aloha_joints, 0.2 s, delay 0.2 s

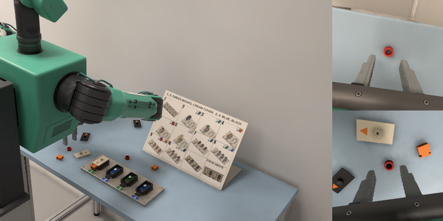R joints 64 -3 -105 102 -119 83 20, 324 140 57, 0 0 -100, -100 1 0, 42. L joints 76 55 -106 95 -102 64 -47, 564 360 58, 0 1 -100, 100 -1 0, 42. Torso joints 800. Base. Camera -720 -1057 1126, 72 48 -49, 59 -80 8
[1.333, 0.964, -1.856, 1.652, -1.772, 1.109, -0.822, 0.39, 1.122, -0.044, -1.839, 1.779, -2.073, 1.442, 0.352, 0.39, 0.800, 0.000, 0.000, 0.000]

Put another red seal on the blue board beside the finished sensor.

[1.333, 0.964, -1.856, 1.652, -1.772, 1.110, -0.821, 0.39, 1.074, -0.057, -1.883, 1.710, -2.118, 1.391, 0.331, 0.39, 0.800, 0.000, 0.000, 0.000]
